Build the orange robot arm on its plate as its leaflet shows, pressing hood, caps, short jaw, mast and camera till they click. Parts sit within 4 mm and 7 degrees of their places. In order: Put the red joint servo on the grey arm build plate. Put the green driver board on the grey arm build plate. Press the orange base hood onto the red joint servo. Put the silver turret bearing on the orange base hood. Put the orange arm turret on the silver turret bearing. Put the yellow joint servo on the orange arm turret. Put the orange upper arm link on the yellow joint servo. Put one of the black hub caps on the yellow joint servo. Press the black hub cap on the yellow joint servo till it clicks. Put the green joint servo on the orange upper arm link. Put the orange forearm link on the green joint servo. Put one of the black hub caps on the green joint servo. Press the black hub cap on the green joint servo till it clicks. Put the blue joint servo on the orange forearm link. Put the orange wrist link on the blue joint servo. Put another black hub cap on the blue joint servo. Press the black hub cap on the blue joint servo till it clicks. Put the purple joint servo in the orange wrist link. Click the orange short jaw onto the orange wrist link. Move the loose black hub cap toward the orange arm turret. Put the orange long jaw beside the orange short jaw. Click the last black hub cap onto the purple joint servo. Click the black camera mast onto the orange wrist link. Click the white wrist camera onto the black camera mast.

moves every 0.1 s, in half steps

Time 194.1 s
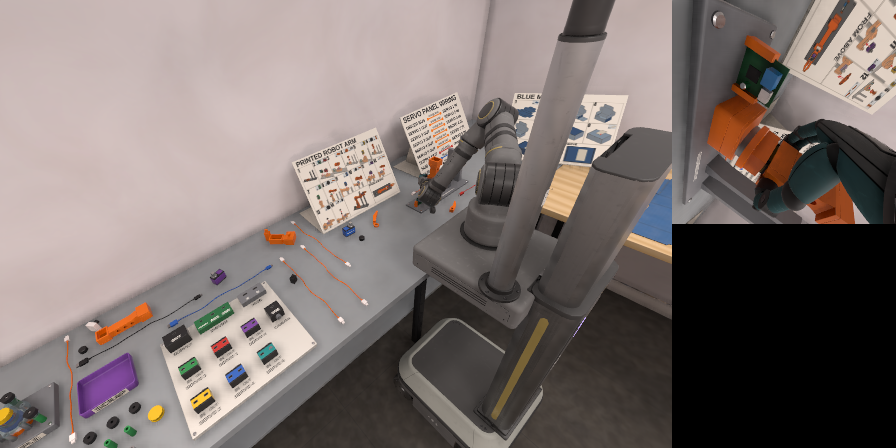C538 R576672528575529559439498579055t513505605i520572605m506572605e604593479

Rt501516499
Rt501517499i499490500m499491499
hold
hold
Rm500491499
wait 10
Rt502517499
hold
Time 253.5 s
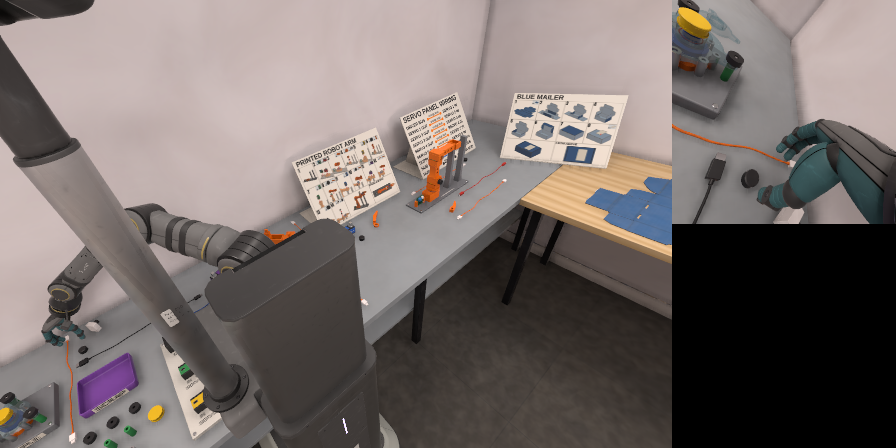C538 R280681375503600497402502483045t512510605i520568606m505568605e375596388

R505550496
R505560496
R504548499
R503534501
R502526499
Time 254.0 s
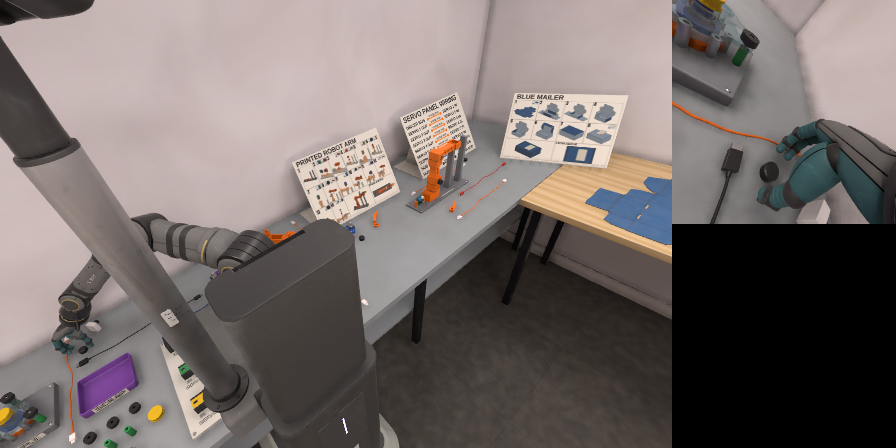C538 R281691374503600497402503483045t512510605i520568606m505568605e373603387

hold
R502506499
hold
hold
Rt500505500i500494500m500495500
hold
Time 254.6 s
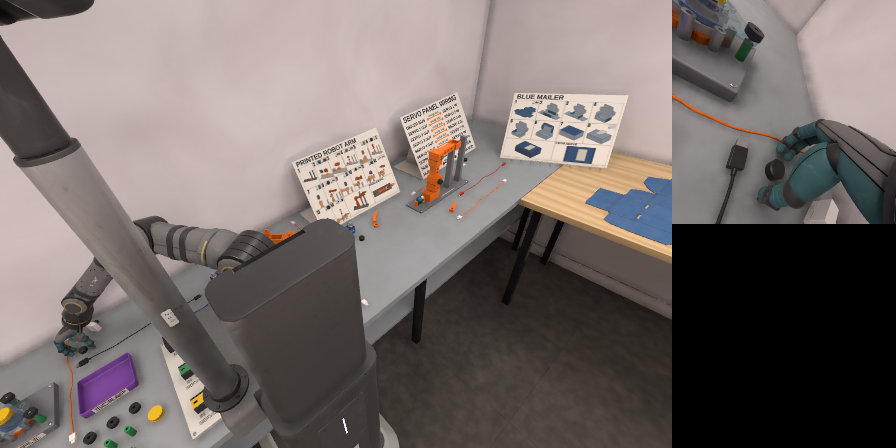C538 R281693374503600497402502483041t512512605i520566606m505565605e373604387

Rt500506500m500495500
Rt500505500i500493500m500495500
Rt500505500i500493500m500495500
Rt500505500i500493500m500495500
R501500502t500505499i499493499m500495500
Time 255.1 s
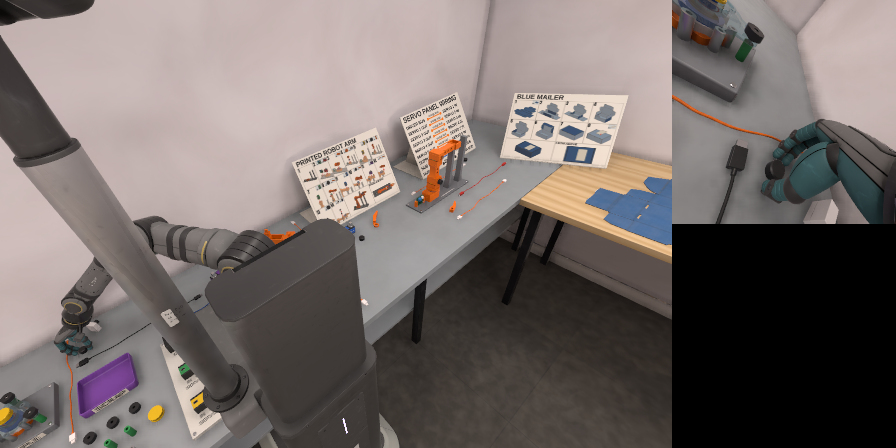C538 R281693374503600497402502483027t512518605i521557606m505559605e373604387

Rt500505499i499493499m500495500
Rt500505500i500493500m500495500
R501498502i500495500m500495500
R502496499t500499500i500501500m500495500
Rm500497500
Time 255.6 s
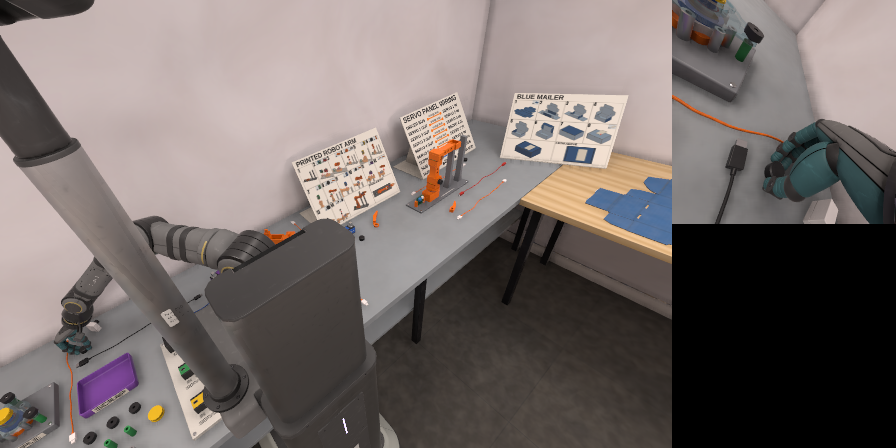C538 R281693374503600497402502483018t512521605i520551606m505552606e373604387

Rt501507499i499495499m500499499
R501498502t501514497i499492498m500498498
Rt501511498i499494499
Ri499494498m500496498
Rt501510497
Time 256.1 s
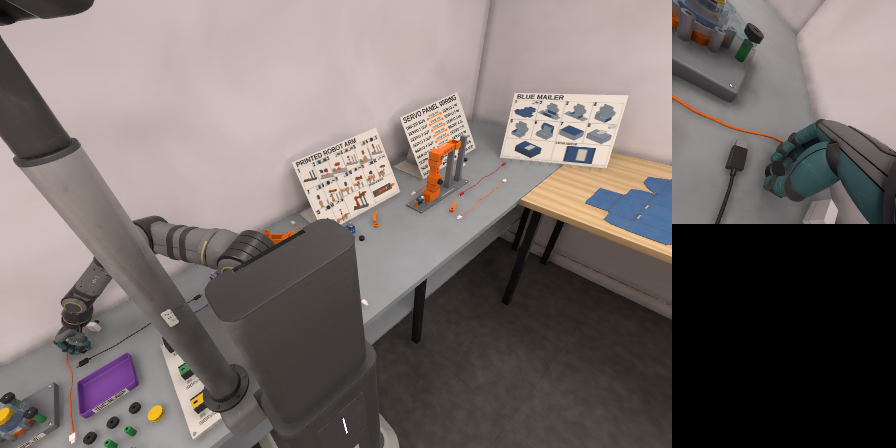C538 R281693374503600497402502483015t512523605i520550606m505552605e373604387

Ri499493498
Rt501511497
hold
R503490501
R503478501t502511497
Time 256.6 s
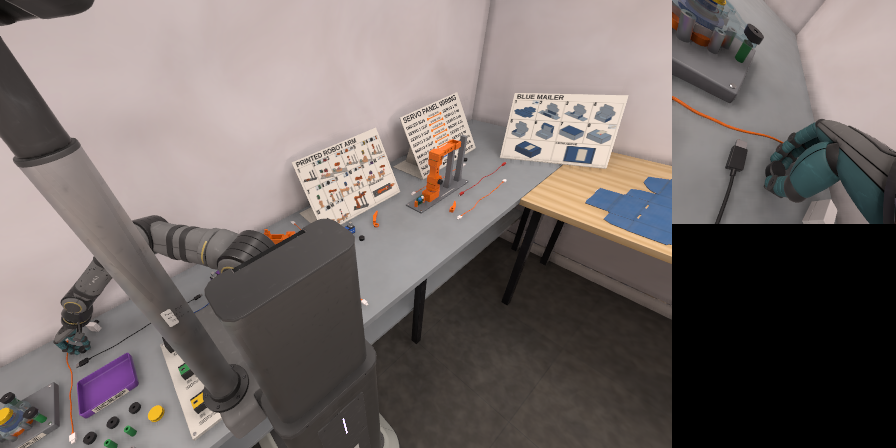C538 R281692374503600497402502483015t512523604i520550606m505552605e373604387

R513462507494494495500t502512497m500495498
R528448515486484490500i498493497
R553440528480476483500i498492497
R575436540478470482500t502514496e555480602
R594438546480466481500e567486607
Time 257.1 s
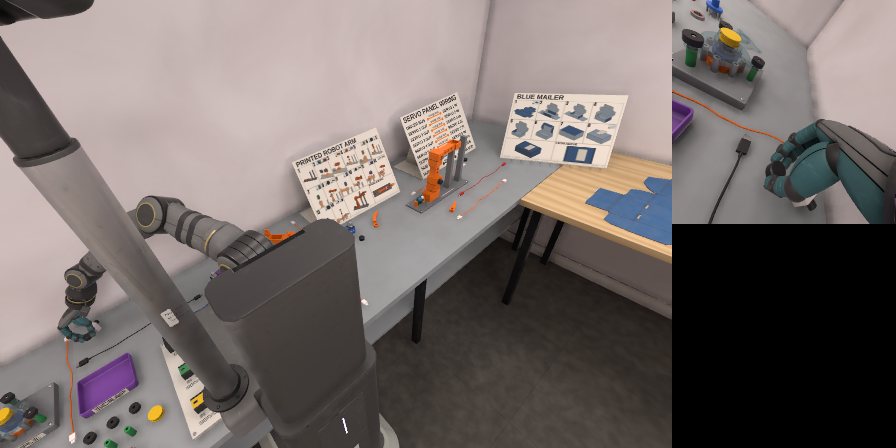C538 R291681378514598487406509468015t512523604i520550606m505552605e379598400

R604442552481464481500e574496603
R606448553484466482500e573496586
R610454552484466482500e574502576
R614462551486466481500e575502565
R617466552488466483500e570502556
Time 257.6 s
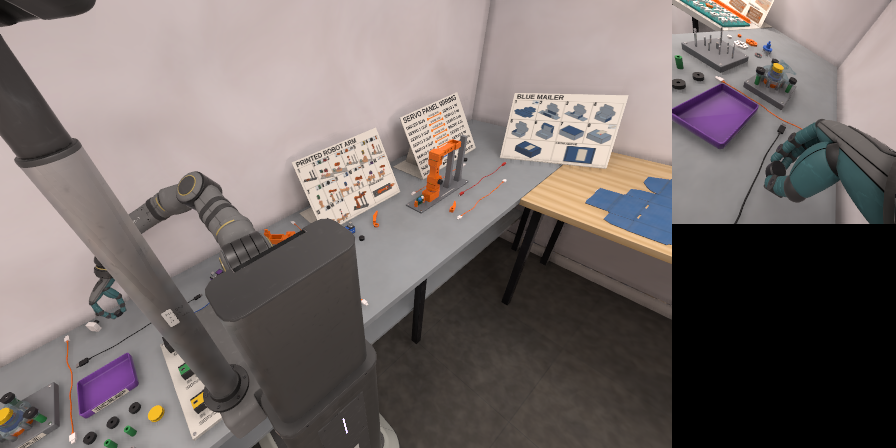C538 R314671387528594482417515445015t512523604i520550606m505552605e396597419

R617468554490466482500e570506550
R615466554492468481500e569502541
R617466552492466481500
R617470552495466483500
R618470549497466482500
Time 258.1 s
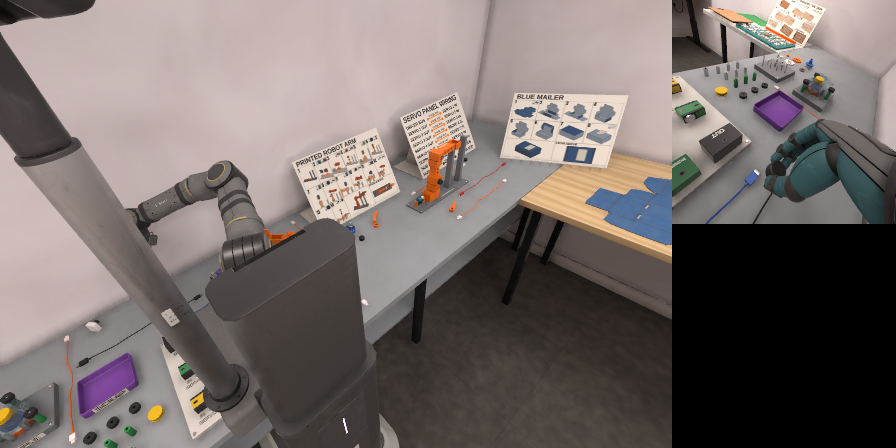C538 R343664400545588488438521424015t512523604i520550606m505552605e412596428

R617472554497466482500
R617470554498466482500
R615470554498464482500
R615470554500464481500e553476502
R615472554500464481500e552478501
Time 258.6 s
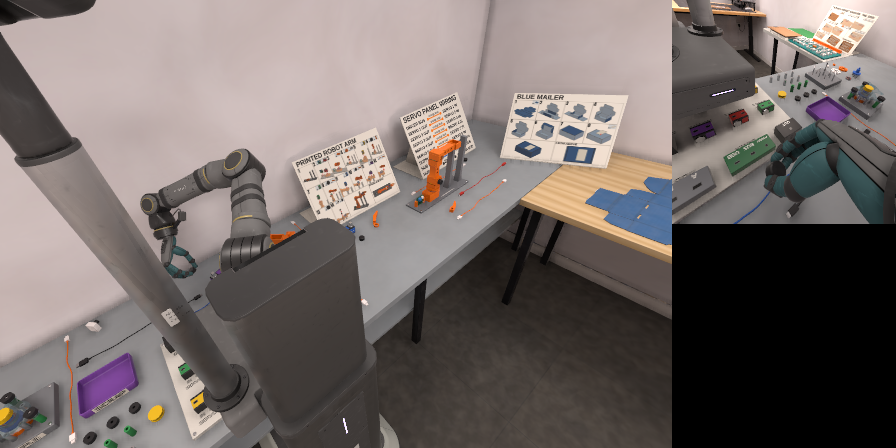C538 R369657412557582501464527411015t512523604i520550606m505552605e425590430

R615474554502464480500e551476497
R613474555504464480500e550472493
R613474555506464479500e546460486
R617472554506462479500e546454479
R621474553506462479500e549454476
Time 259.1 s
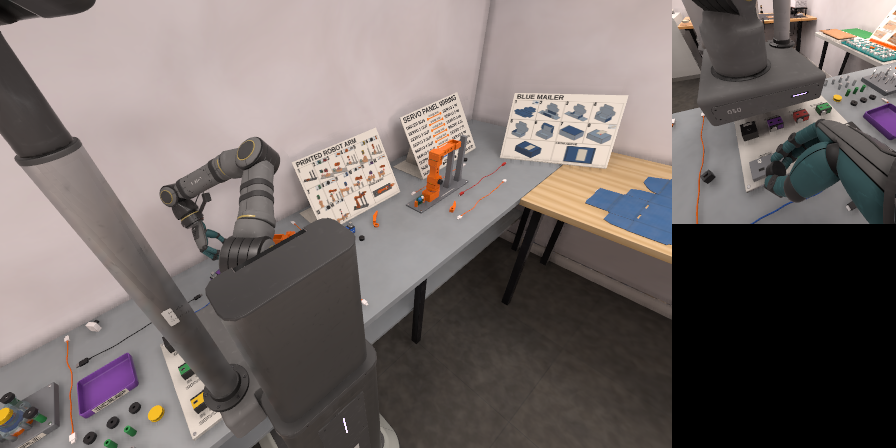C538 R393652423565574519491532406015t512523604i520550606m505552605e436582428

R620476551506462479500e551460474
R616476550508462479500e541452464
R616476550509460476500e532442455
R614476551511460476500e523434445
R612476549511462476500e517434440
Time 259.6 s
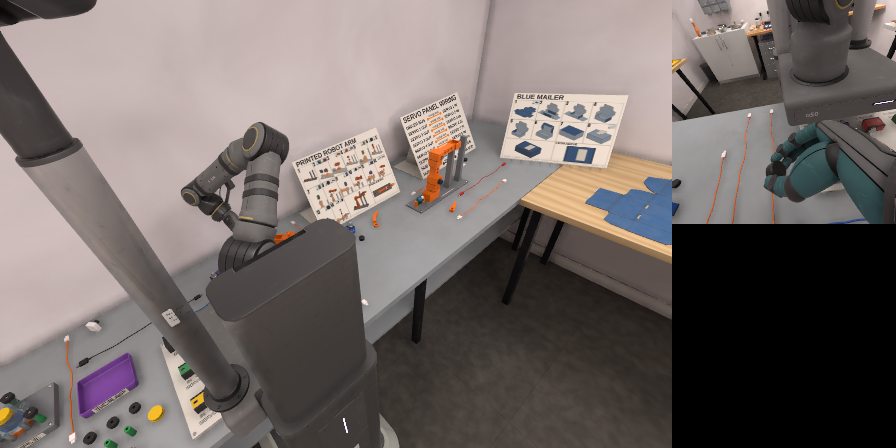C538 R422646436566559546528537412015t512523604i520550606m505552605e446571419

R607478548511462476500e518444442
R604478545511462476500e521456447
R602480544513462475500e523464451
R601480542513462475500e520466450
R599482543513464475500e516468451
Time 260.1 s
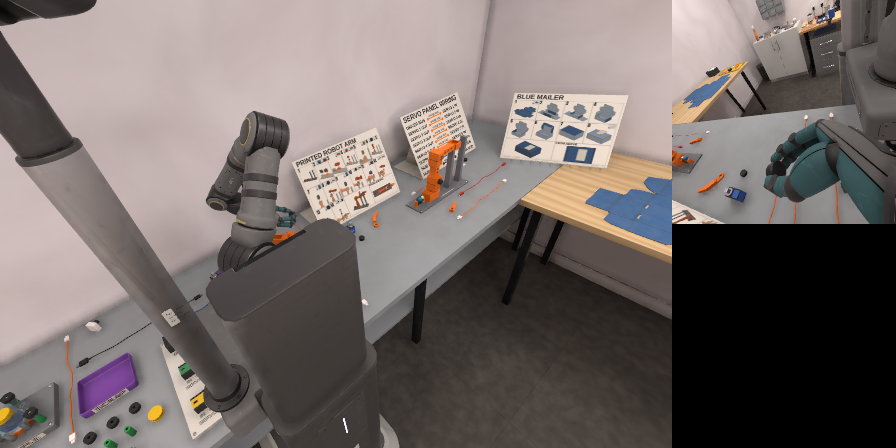C538 R446641447559542569558537428015t512523604i520550606m505552605e451560407

R595484542513464475500e513474454
R592486541515464472500e509480462
R592486539515464472500e510484464
R589484537515464472500e510488470
R585484539515464472500e516494478
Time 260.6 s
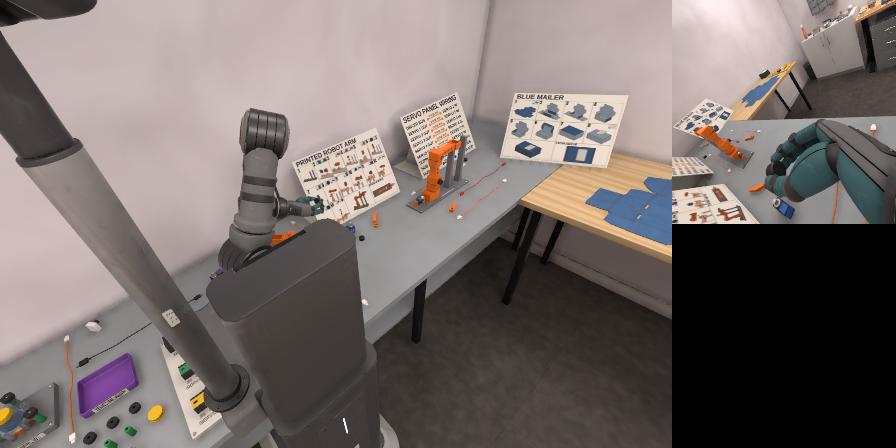C538 R464637455546525585580530448014t512523604i520550606m505552605e453556398

R580486536515466472500i499491497m500495499
R577486533515466472500
R575486531514466471500
R574486529514466471500
R570488531514468471500
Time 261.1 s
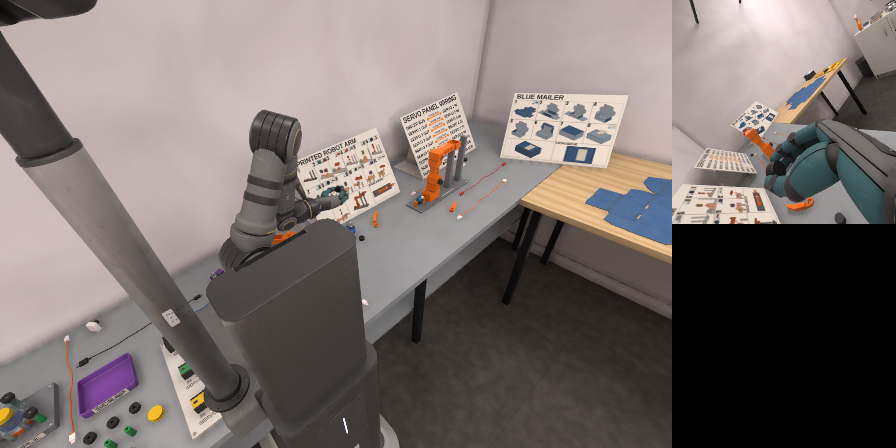C538 R483633464523506597596512477014t512524604i521549605m506552606e459557397

R568488529514468471500
R566488530513468469500
R563490529513468469500
R561490527513470469500e554538504
R558492524515470468500e556542504
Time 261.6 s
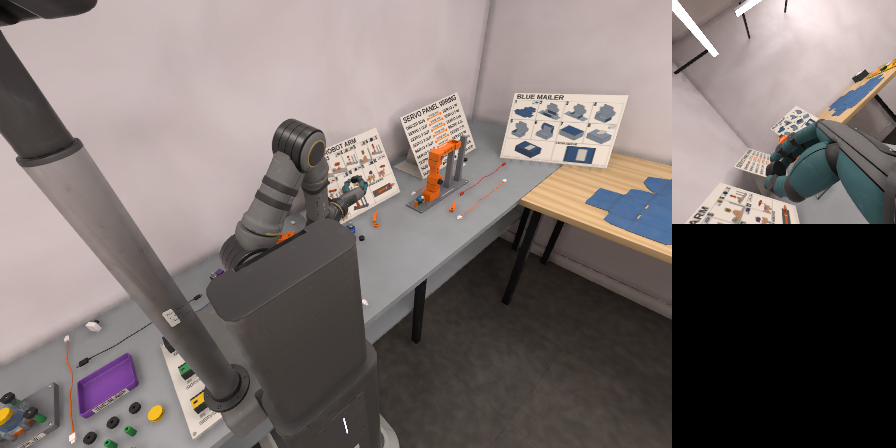C538 R496630470501494600600492498014t512524604i521549605m506552606e469563398

R555492523515470466500e555544502
R553494521515470466500
R548494521513472467500
R546492519512472465500
R541492519512474465500m499494497
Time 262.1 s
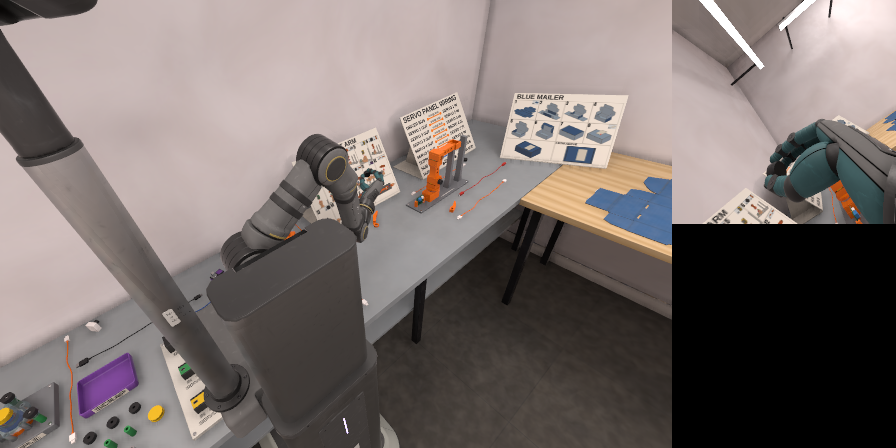C538 R508628476474486595591463520014t512524604i521548605m506552606e479573399

R541494517512474465500t502509498i498495498m499496498
R538496515512474465500
R534494517512474463500m500496498
R532492515512476463500t502511498i499494498
R528494515512478463500t502512497i499493498m500495498
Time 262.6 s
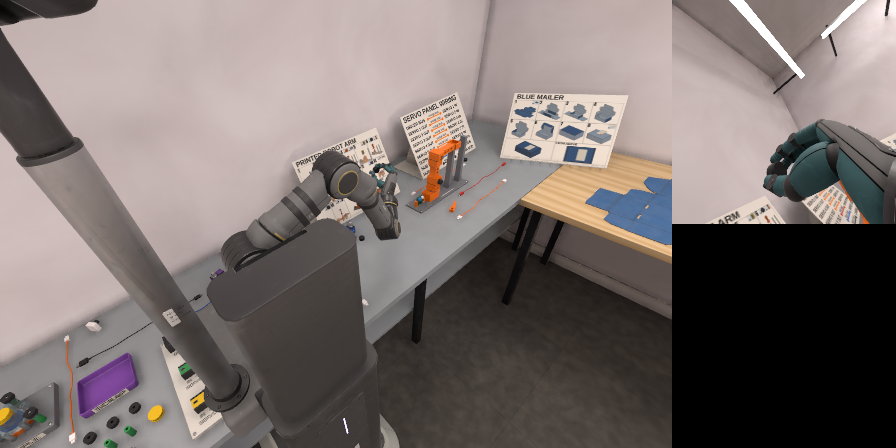C538 R516626479451488587571437531014t513523605i520548605m505552605e485584403

R525494513512478463500t501514496
R521494512512478463500t501513496i498493497
R518494511512480463500m500494498
R515494508512480463500
R508494506510484470500
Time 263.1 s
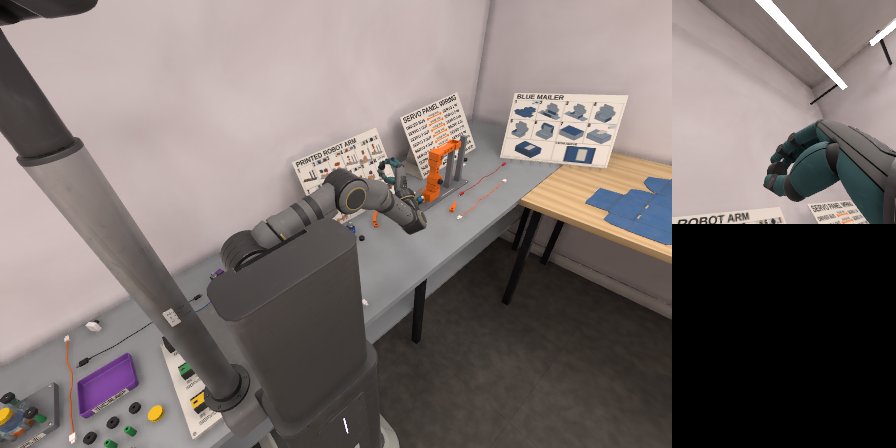C538 R520625481435498576544417535013t513524604i520548605m505552605e489597405

R503496503
R499498503502498493500
Rt500508498i499495498m500496498
hold
hold
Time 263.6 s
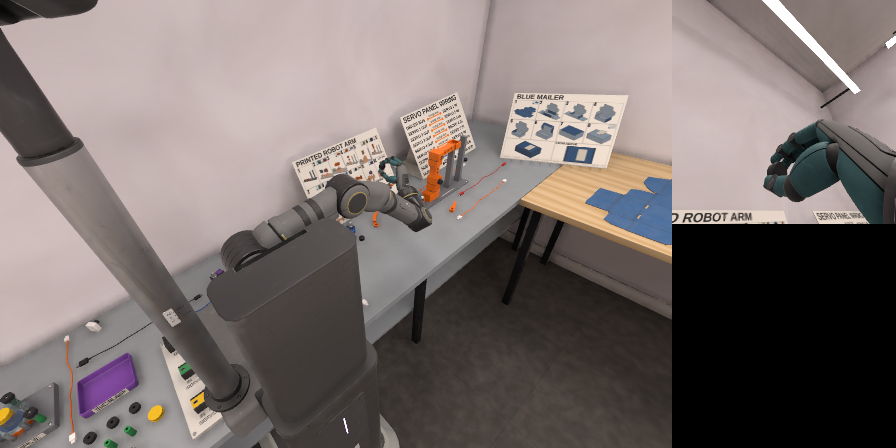C538 R520625481433500575538414534014t513523604i520548605m505552605e489601405

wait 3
R496500501
hold
hold
R498498501
hold
hold
B499494500
B496484500
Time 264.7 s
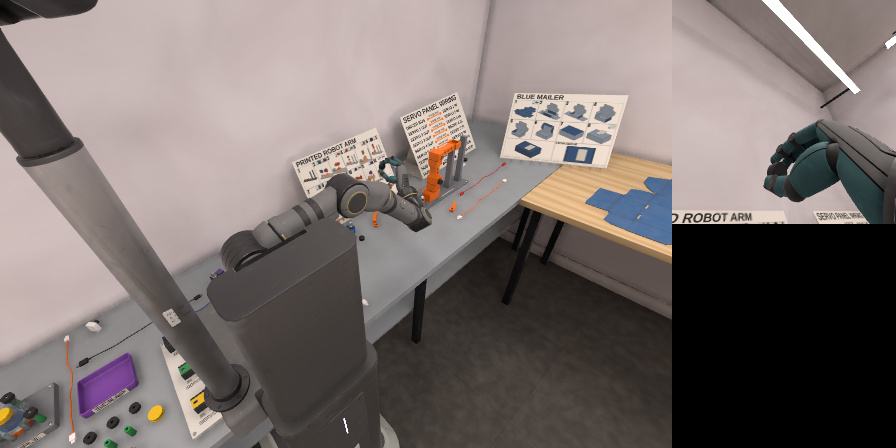C538 R520625481433500575538414534014t513523604i520548605m505552605e490600406

B494472500
B491461500
B489451500
B487443500
B486438499
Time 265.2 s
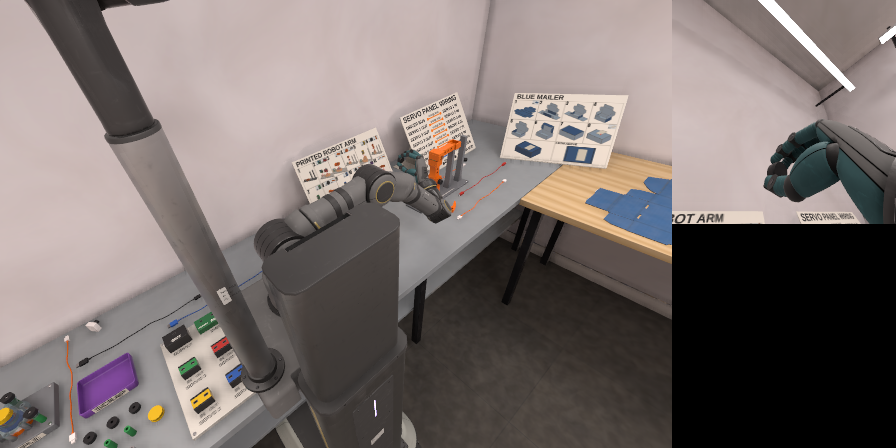C538 R540625491433500575538414534014t513523604i520548605m505552605e509600415

B485434499
R498500501 B485432500
B485433500
B486436500
B487442500
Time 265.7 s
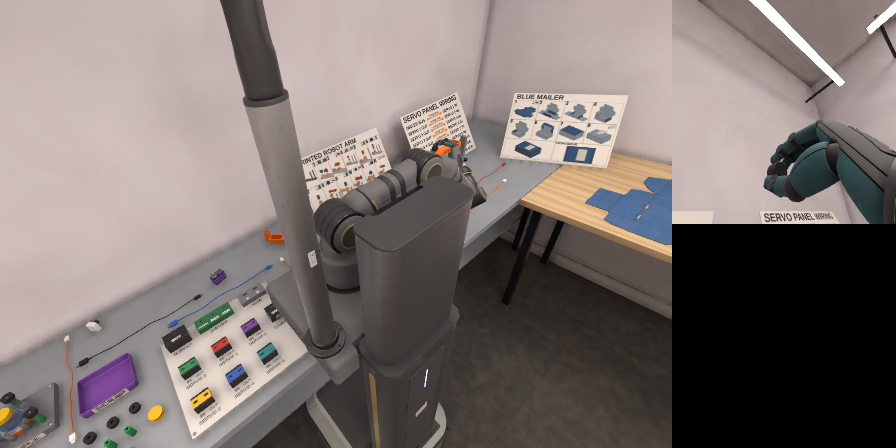C538 R571625506434500575539414534014t513523604i520548605m505552605e541600430

B489449500
B490458500
B493469500
B495481500
B498492500
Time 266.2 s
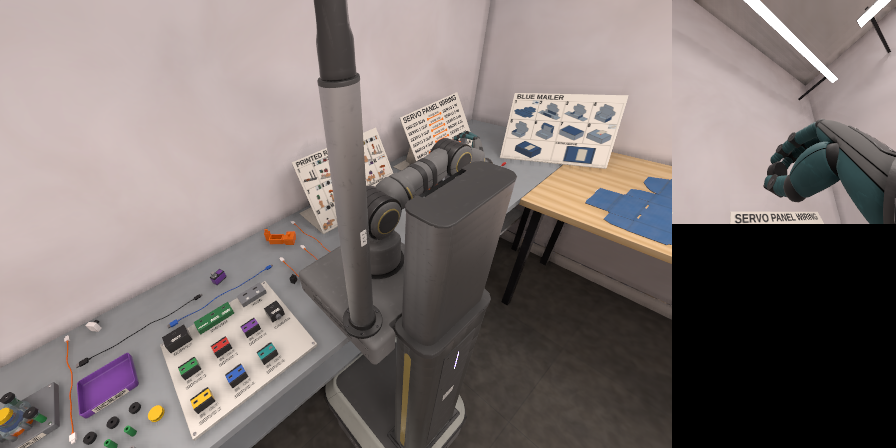C538 R589625514434500575539414534014t512523604i520548605m505552605e559600438

hold
hold
hold
hold
hold
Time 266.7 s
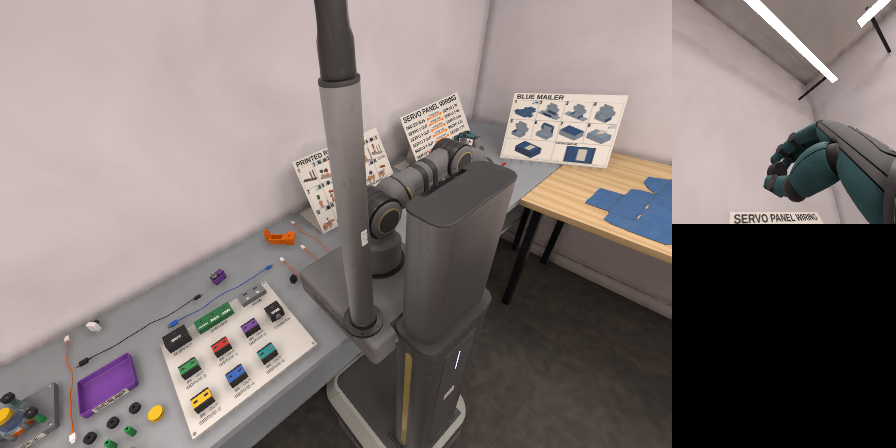C538 R590625514434500575539414534014t512523604i520548605m505552605e559600439

R496506501
R491538505
R486574509t500509498i499496499
R483592514
R482586516
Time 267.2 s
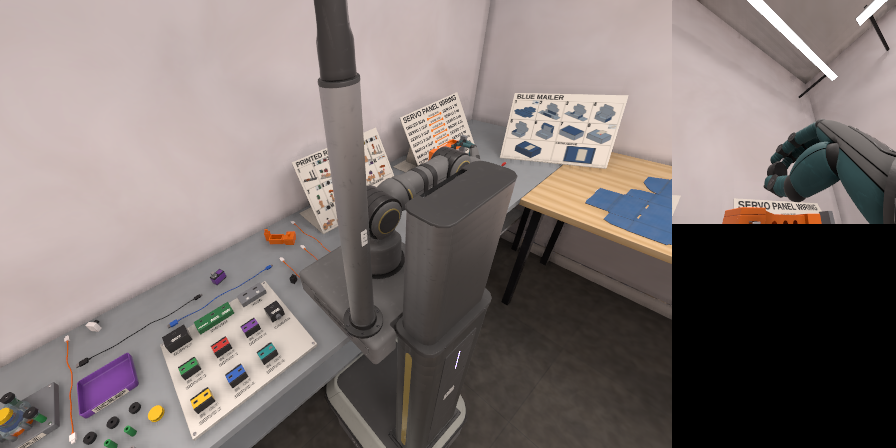C538 R588635516433500575538414534014t512523604i520548605m505552605e559609440

R483564518t500511497i499495498m500495498
R484544517t501513497i499494498m500494498
R489522512t501513496m500493497
hold
hold
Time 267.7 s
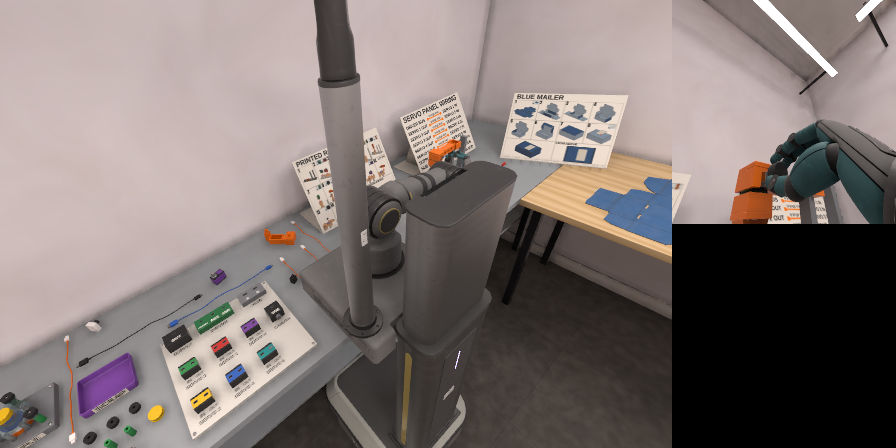C538 R585645519433500575539414534013t512524604i520548605m505552605e558618441

hold
hold
R495498504
R492498509
R489498512
R491500511
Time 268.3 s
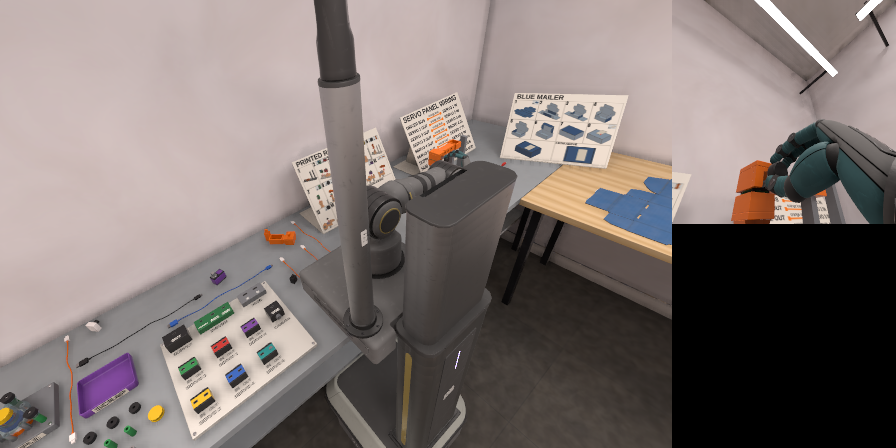C538 R584645520434500575539414534013t512524604i520548605m505552605e558618442

R494500506
hold
R496498501
R495498504
R494498506
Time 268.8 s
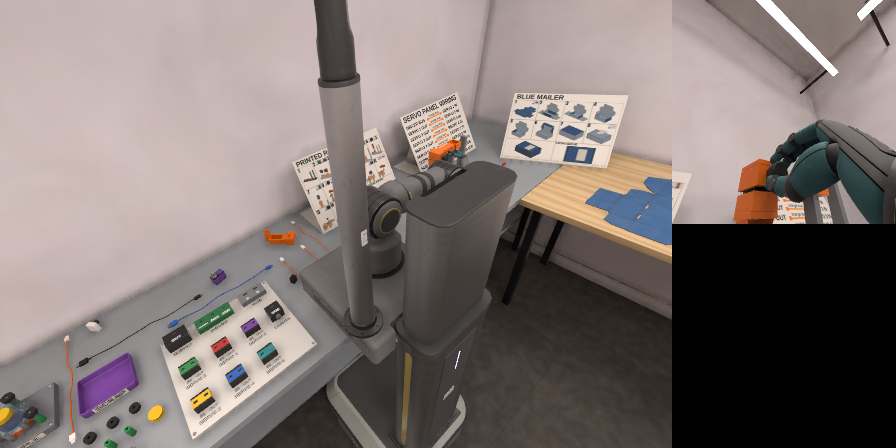C538 R584645520434500575539414534013t512524604i520548605m505552605e557618442

hold
R495498506
R495500506t502512497
R494500506
R492500507
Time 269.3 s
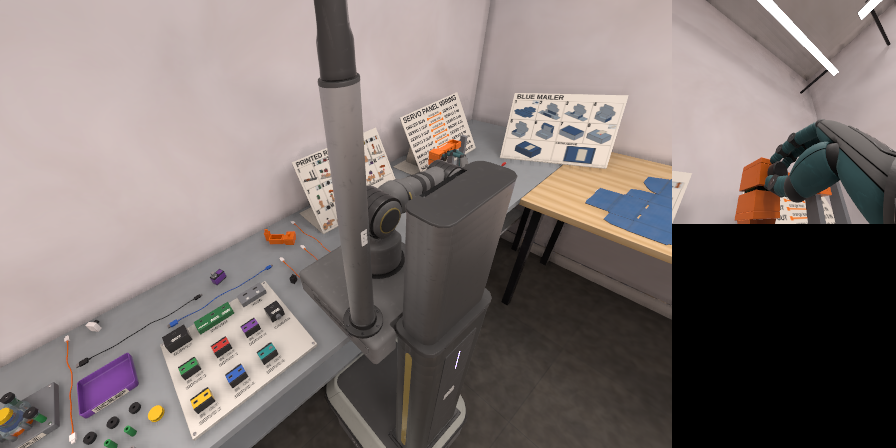C538 R583645522434500575539414534013t512524604i520548605m505552605e557618443

hold
hold
hold
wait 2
R498498501497502499500
R496496499497504497500
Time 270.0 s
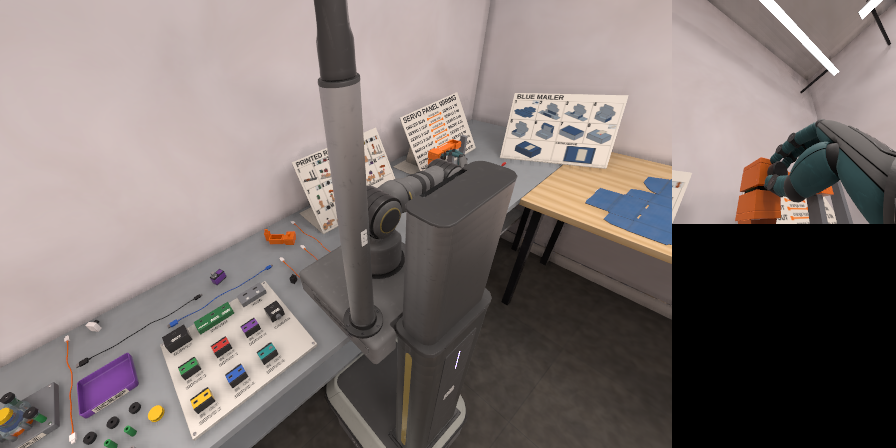C538 R582645522434501575538414535013t512524604i520548605m505552605e557618443

R494496500497506497500
R493498504
R494500506
hold
hold
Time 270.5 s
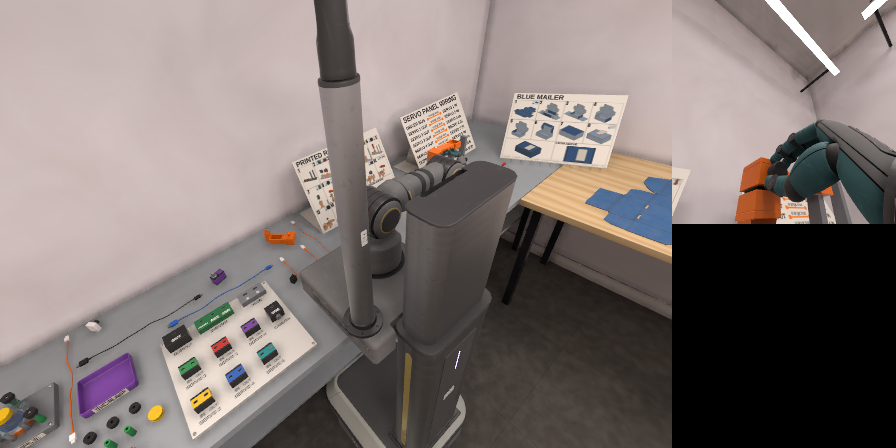C538 R582645523436502577538414535013t512524604i520548605m505552605e557615444

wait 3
R496500499497502499500
R494500502
R493500504
R494500506
hold
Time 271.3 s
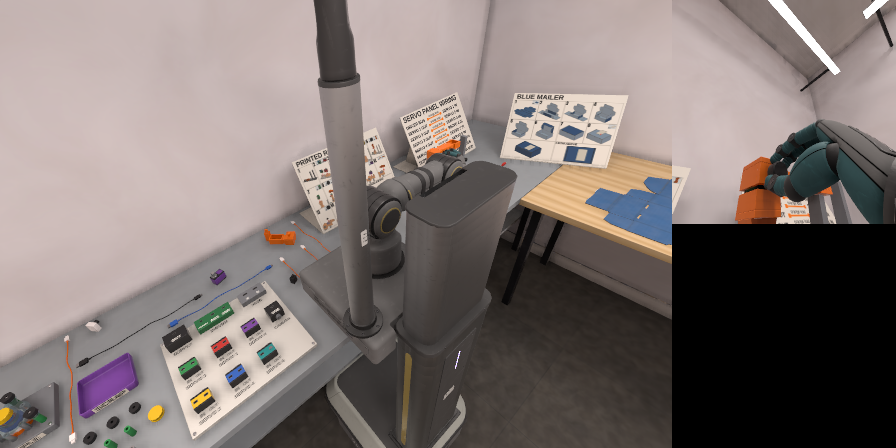C538 R581645523436503577538415535013t512524604i520548605m505552605e556613444

hold
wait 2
R498498501
R498496501499502498500
R497496503
R494498506
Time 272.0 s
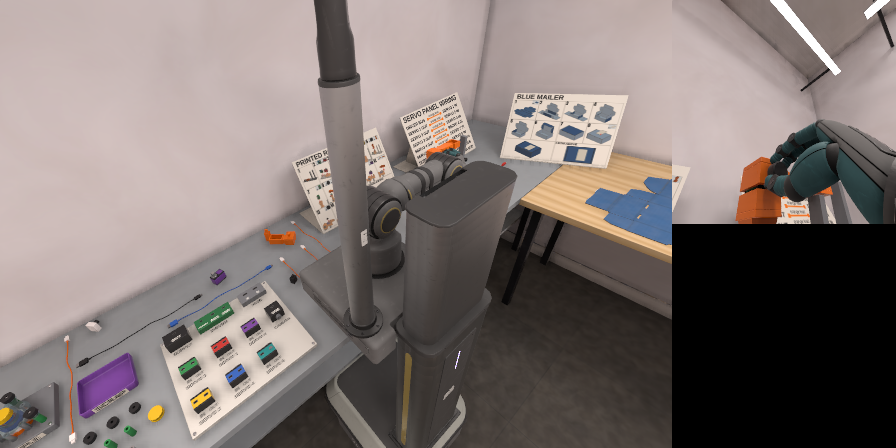C538 R581644523437504578538414535013t512524604i520548605m505552605e556612444

hold
R495498506
R497498503
hold
hold
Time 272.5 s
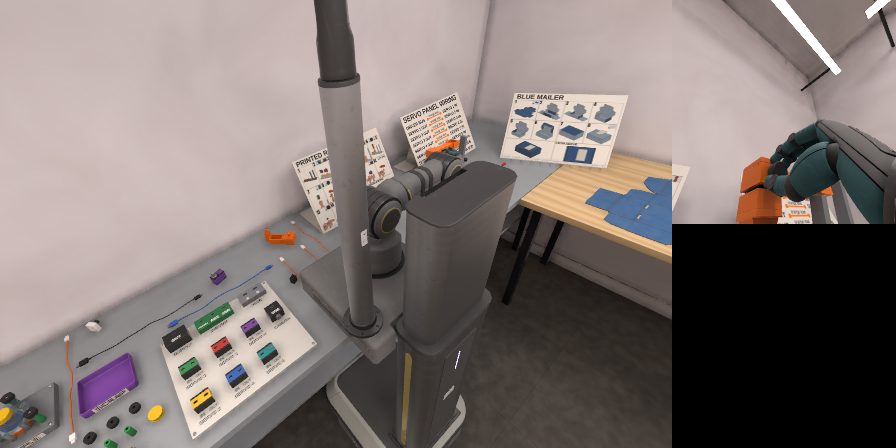C538 R580644524437504578538414535013t512524604i520548605m505552605e556612444

hold
Rt501506499i499497499m500496499
Rt500501500i500499500m500499500
Rt500499500i500501500m500501500
Rt500499500i500502500m500502500
Rt500498500i500503500m500503500
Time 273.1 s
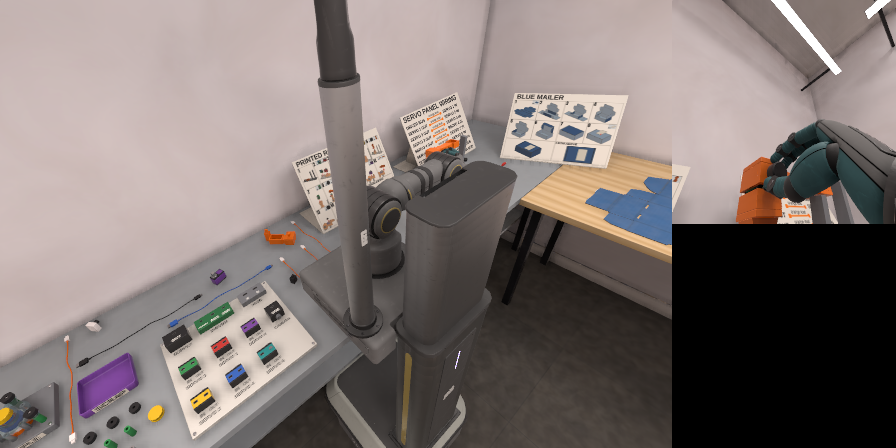C538 R580644524437504578538414535017t512522605i520549605m505553605e556612444

Rt500498500i500503500m500503500
Rt500492500i500512500m500508500
R498500501t501494500
Ri500509500
Rt501500500
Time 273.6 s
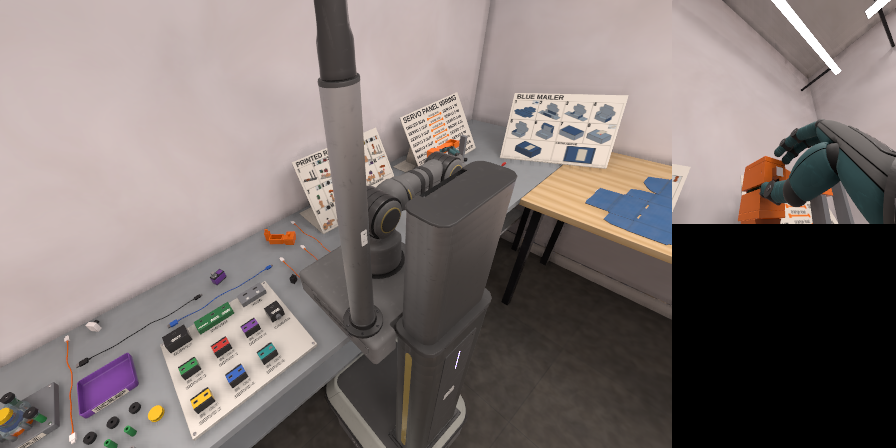C538 R580644524437504578538414535033t513515605i520561605m505562605e556612444

Rt500501500m500501500
hold
R503498495
R510498484
R518496476
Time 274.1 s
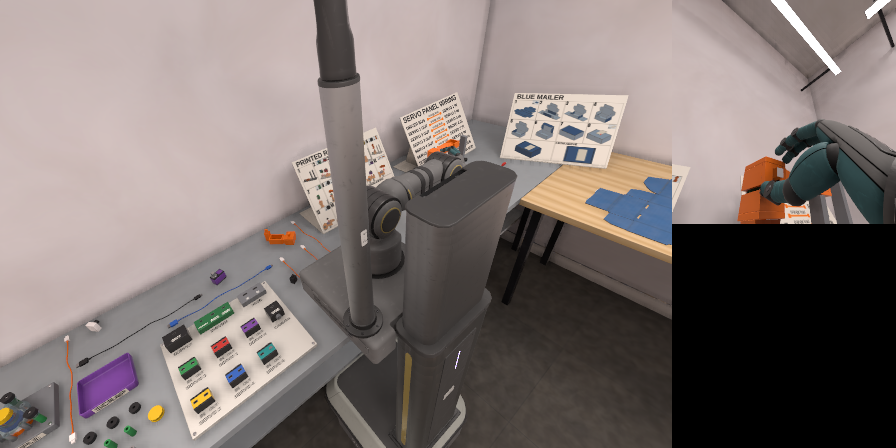C538 R581644523437504578538414535033t513516605i520562605m505562605e556612444

R521496473
R518496478
hold
R503498495
hold
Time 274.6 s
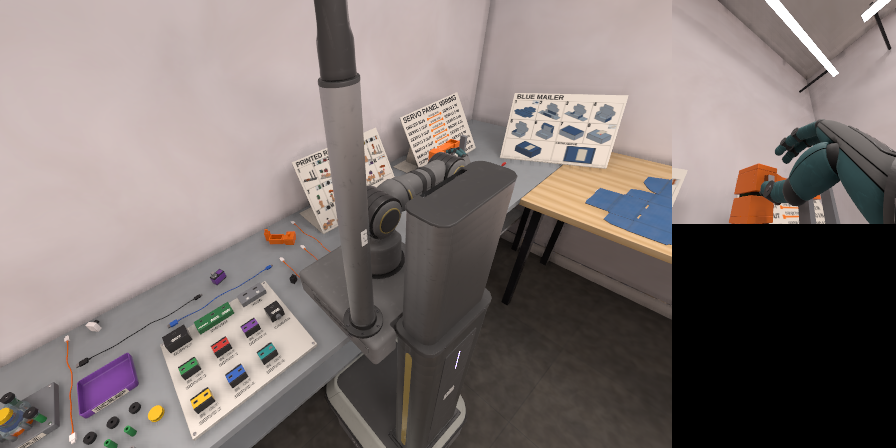C538 R584644519437504578538414535033t513516605i520562605m505562605e558612442

hold
R498500501
R498488501494498494500t500495500i500505500m500505500
R496466499485496484500t500489500i500511500m500511500
R492448502477492472500t500484500i500516500m500516500
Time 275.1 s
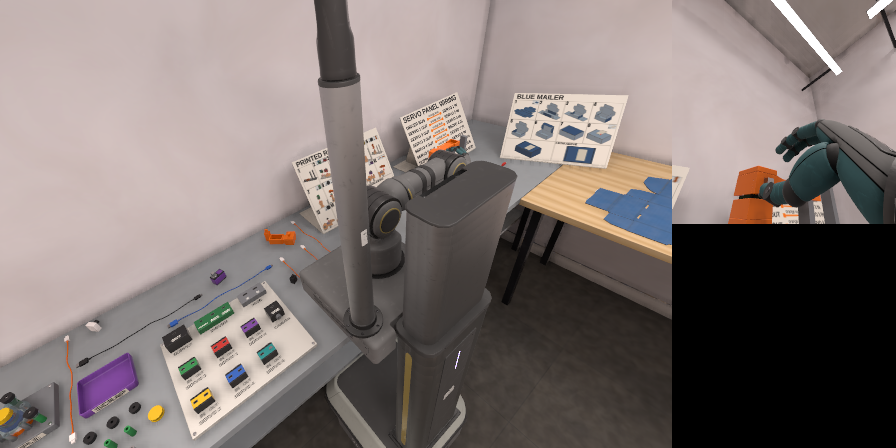C538 R584643519437507577536414537038t513514605i520565605m505565605e558608442

R486446509473492467500t500482500i500517500m500517500
R483456514474490464500m500512500
R481464514474490464500i500506500
R481472512476490463500
R481478512476492463500
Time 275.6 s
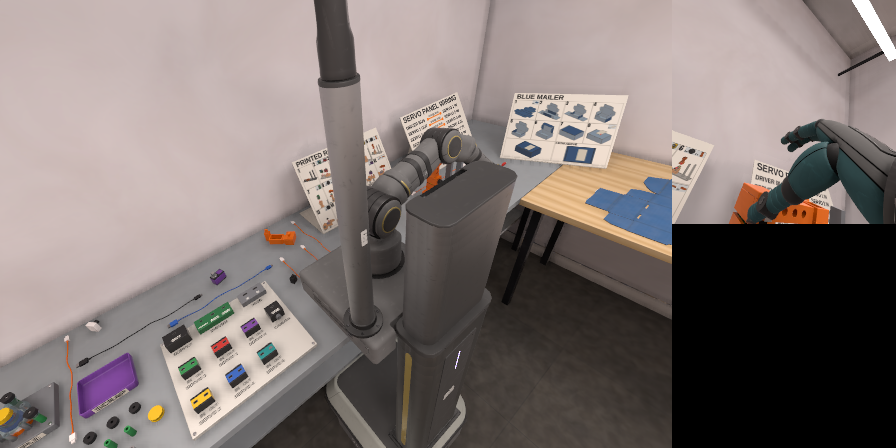C538 R581633521438541567508418557077t513494605i520584606m505584606e553592444

R483484512477492461500
R483488514477492461500
R483492514477490461500
R485494511478492463500
R484496509479492460500
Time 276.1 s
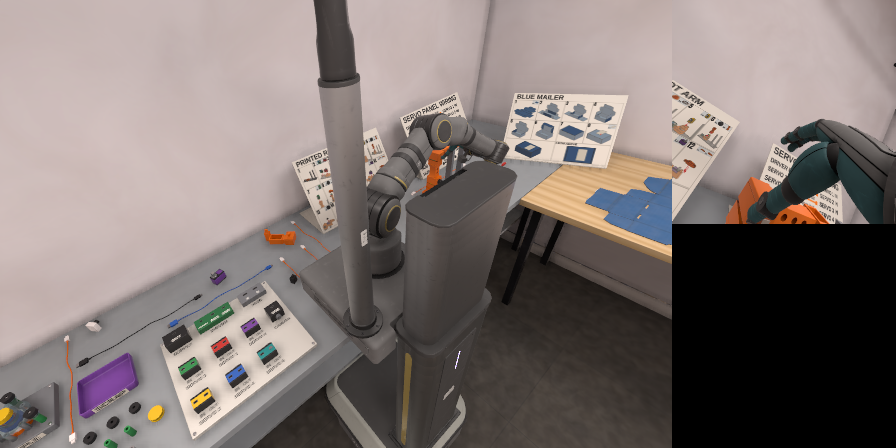C538 R578632523451569554481431570077t513494605i520584606m505584606e546584446

R486498510479492460500
R487498512479492460500
R489500512479492460500
R489502512479494460500
R489504512479494460500
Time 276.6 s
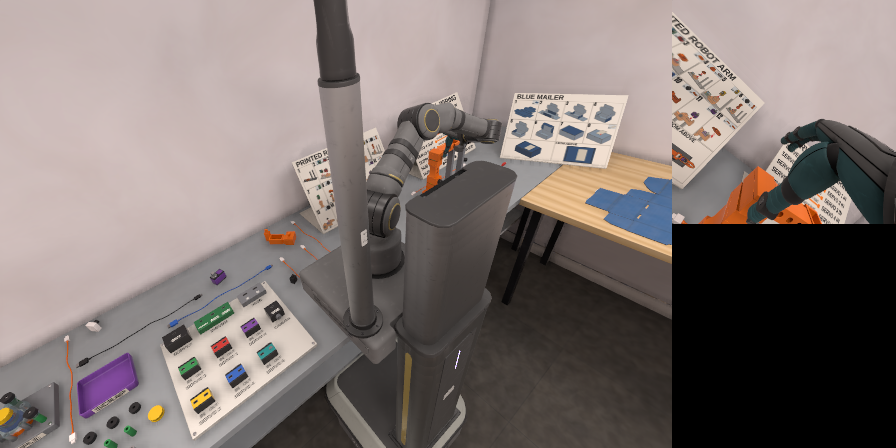C538 R576633525472588539459453578077t513494605i520584606m505584606e538578448

R489504512479494460500
R490504514479492460500
R491506513479492460500
R493506513479494460500
R495508512479496460500
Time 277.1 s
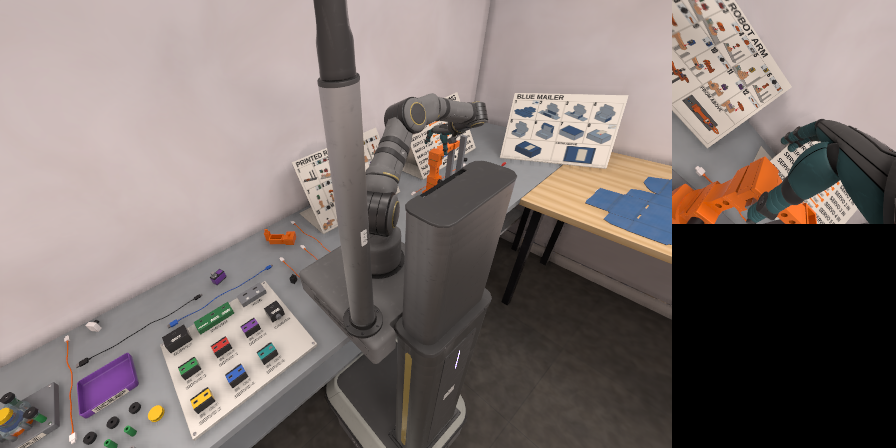C538 R575635527500597523444481581077t513494605i520584606m505584606e530575451

R495510512479496460500
R497510509484496467500
hold
hold
R500498500499500498500
